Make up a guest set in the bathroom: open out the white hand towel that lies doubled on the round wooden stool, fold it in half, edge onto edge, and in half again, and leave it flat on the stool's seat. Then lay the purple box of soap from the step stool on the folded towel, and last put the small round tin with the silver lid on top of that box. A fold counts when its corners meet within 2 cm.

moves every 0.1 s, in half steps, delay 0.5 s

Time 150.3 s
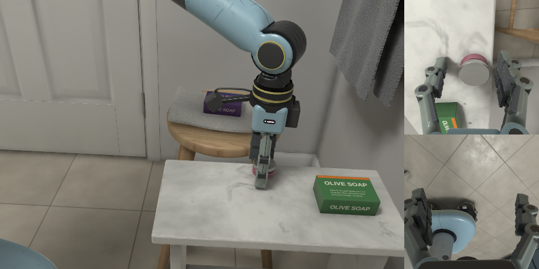C534 R435570190499600501427500432104e382501247 L530611383499600499513501599061e466517412

L500502500500500500496
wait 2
L500498500
L500478500
L500456502
L500444502
L498448500
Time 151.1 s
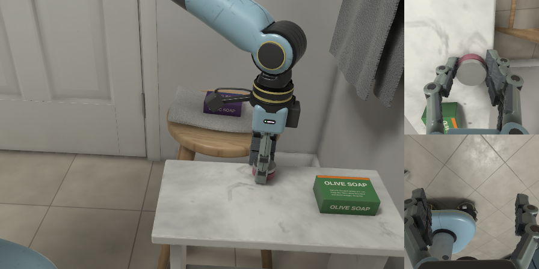C534 R435570190499600501427500432104e382501247 L530611383499600499513501599038e466517412

L498468500
hold
L500502500500500500500
hold
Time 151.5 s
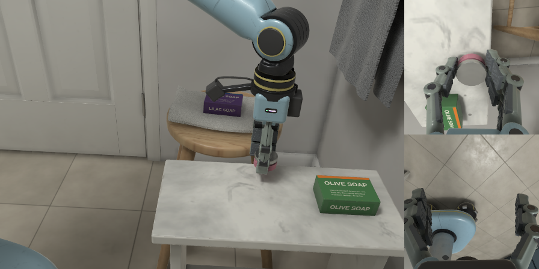C534 R435570190499600501427500432104e382501247 L530605383500600500513501599038e466515416

hold
L493500544
L485500585
L479498602
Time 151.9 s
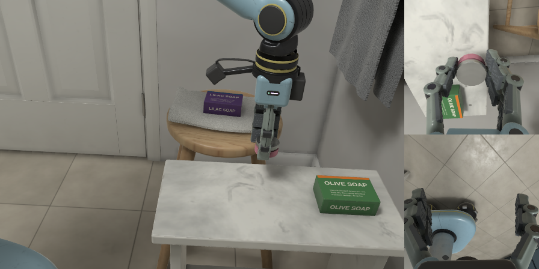C534 R435570190499600501427500432104e382501247 L530599383499600499513501599038e467511421

L479498602
L481500603
L481502601
L481502599
L482504597
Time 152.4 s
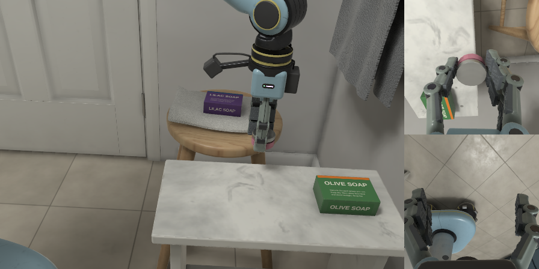C534 R435571190499600501427500432104e382501247 L528599392500600500513500599038e467506428

L482508595
L482512595502502500500
L482512595
L484512591
